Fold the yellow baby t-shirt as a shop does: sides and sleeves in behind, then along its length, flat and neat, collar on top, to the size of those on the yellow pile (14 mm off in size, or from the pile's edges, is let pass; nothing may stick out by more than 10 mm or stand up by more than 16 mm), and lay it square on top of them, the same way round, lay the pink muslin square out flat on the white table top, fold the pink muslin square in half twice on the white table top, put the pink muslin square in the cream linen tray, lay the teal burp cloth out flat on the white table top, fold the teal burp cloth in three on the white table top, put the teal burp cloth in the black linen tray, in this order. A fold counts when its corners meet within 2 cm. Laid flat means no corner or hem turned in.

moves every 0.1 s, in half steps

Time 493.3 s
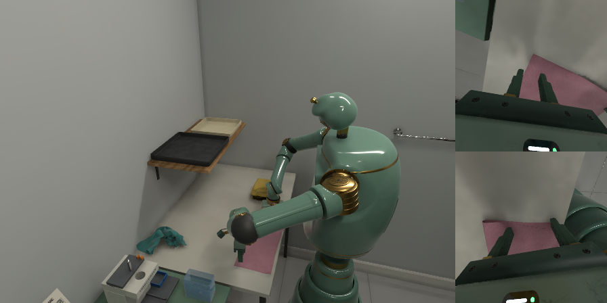C526 R551753551499600501600501496076e582669609 L507742480499600499515501599031e509648420

R499506497
R499504497499500502500
hold
hold
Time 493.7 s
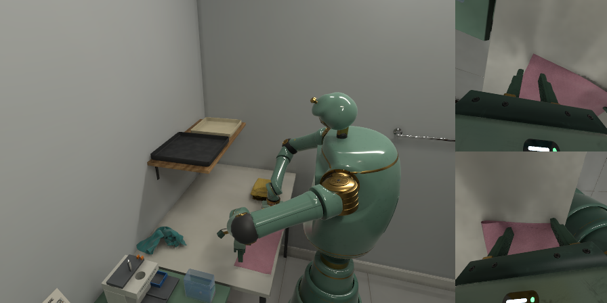C526 R551754550499600501600501495076e582669608 L507742480499600499515501599031e509648420

hold
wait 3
R500502500501502498503
hold
R499500502502504501504
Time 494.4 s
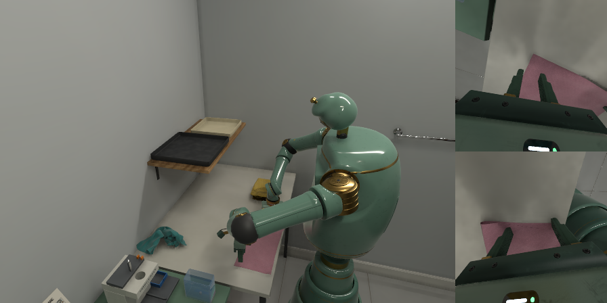C526 R551754550500600501600500494083e582669608 L507742480499600499515501599031e509648420

R496500502501506503500
R496502502499506502503
R496502502500506500500
R496502502500506500504
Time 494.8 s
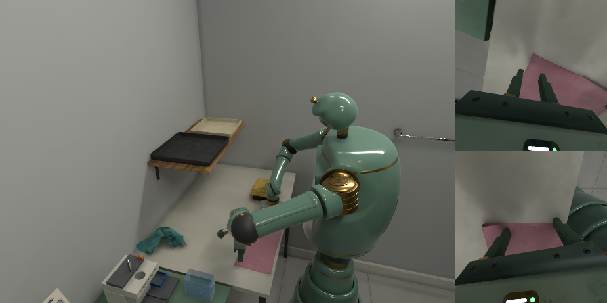C526 R550754551500600501599500490090e582669608 L507742480499600499515501599031e509648420

R495502504
R496502502501504503503
R495502504502506501500
R496502502500506500504
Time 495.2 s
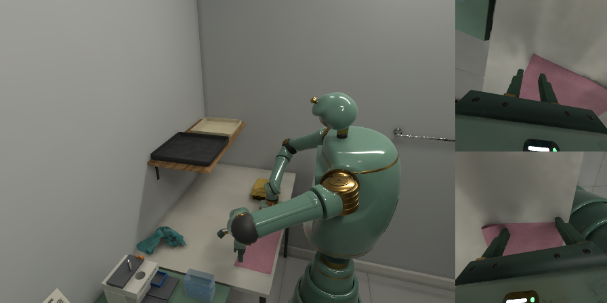C526 R549754551500600502599500486097e582669608 L507742480499600499515501599031e509648420

R494502501
R496502502501504503500
hold
hold
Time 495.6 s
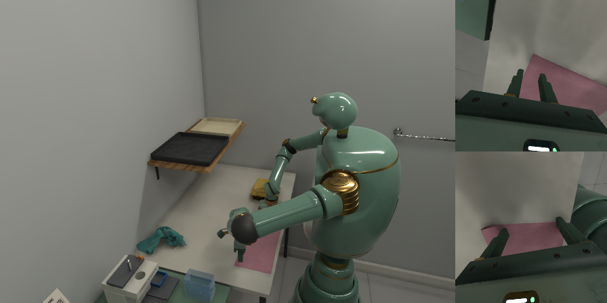C526 R549754552500600501599501484098e582669608 L507742480499600499515501599031e509648420

hold
R500496500
R500492500
R498488499
R498484499
